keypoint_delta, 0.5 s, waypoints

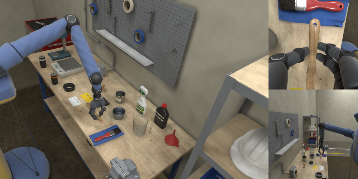R -166 1184 1160, 1 100 0, -81 1 -59, 15, tips 0 -20 176, 15 18 178, -15 17 178. Camera 1298, 6 61 79, 99 -10 0

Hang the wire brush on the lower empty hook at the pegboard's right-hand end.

R542346521498499497529500507t500521491i500483494m500484493
